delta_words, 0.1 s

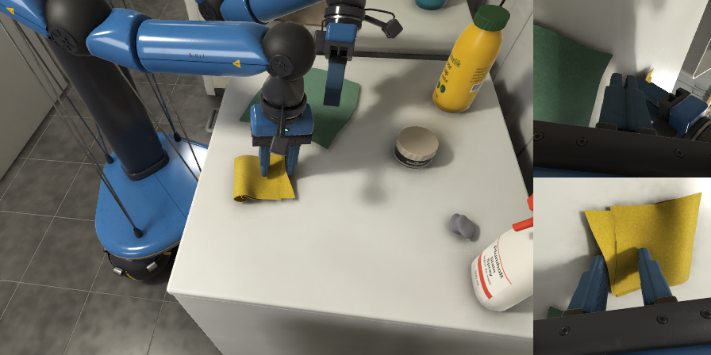R -6 528 394, -9 99 -12, -99 -10 -10, 36. L 97 470 500, -14 74 -66, -16 -67 -72, 4. Camera 554, -4 82 57, 100 5 0

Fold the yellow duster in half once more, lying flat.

R right 15 up 2 tipaway 2 tipright 5 open 8 L down 1 open 3
